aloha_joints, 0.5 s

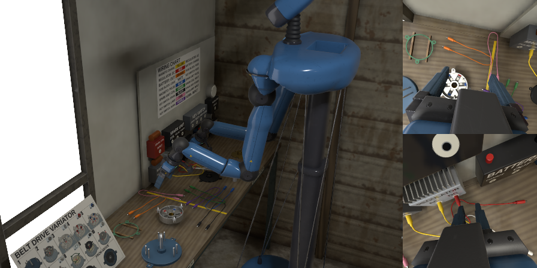R joints -16 9 90 -15 -72 29, 585 -123 98, 50 -10 -86, -20 -98 0, 26. L joints 18 0 115 8 -91 -16, 500 322 170, 42 0 -91, 0 -100 0, 94. Torso joints 788. Base. Camera -481 1936 1256, 40 -82 -41, -90 -44 1
[0.318, 0.008, 2.006, 0.135, -1.596, -0.282, 1.00, -0.285, 0.149, 1.574, -0.254, -1.251, 0.505, 0.27, 0.788, 0.000, 0.000, 0.000]

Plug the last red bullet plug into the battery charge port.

[0.318, 0.009, 2.006, 0.135, -1.596, -0.282, 1.00, -0.264, 0.142, 1.593, -0.396, -1.350, 0.811, 0.27, 0.788, 0.000, 0.000, 0.000]
